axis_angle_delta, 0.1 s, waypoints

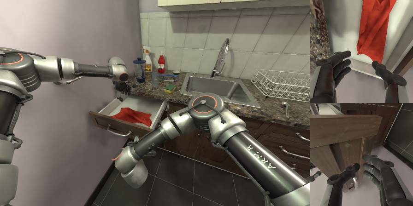R 474 179 72, 83 29 -47, -47 -7 -88, 6, tips 0 -13 145, 23 11 147, 0 11 147, -23 11 146. L 704 330 230, 23 13 -96, -97 8 -23, 52, tips 0 36 145, 23 -34 147, 0 -34 147, -23 -34 147. Base. Head 9 36. Camera 136 15 621, 80 13 -59, 16 -99 0

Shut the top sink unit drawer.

right position: 1.8 -0.3 0.1; thumb: 0.0 0.0 0.0; index: 0.0 0.0 -0.1; middle: 0.0 0.0 -0.1; ring: 0.0 0.0 0.0
left position: 0.0 0.0 0.0; rotation: -0.53 0.28 0.80 0.4; thumb: 0.0 0.0 0.0; index: 0.0 0.0 0.0; middle: 0.0 0.0 0.0; ring: 0.0 0.0 0.0
base: 0.0 0.0 0.0
head: -0.8 0.3
